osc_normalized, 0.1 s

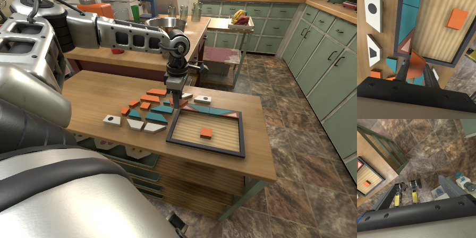R 479 -237 314, 0 0 -100, 0 -100 0, 110. L 435 321 89, 0 0 -100, -91 -42 0, 36. Base. Head 39 46. Camera 103 51 436, 54 44 -72, 63 -78 0

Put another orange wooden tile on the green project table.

[0.000, 0.000, 0.000, 0.000, 0.000, 0.000, -1.00, -0.048, 0.142, -0.005, 0.000, 0.000, 0.000, 0.50, 0.000, 0.000, 0.000, 0.000, 0.000]
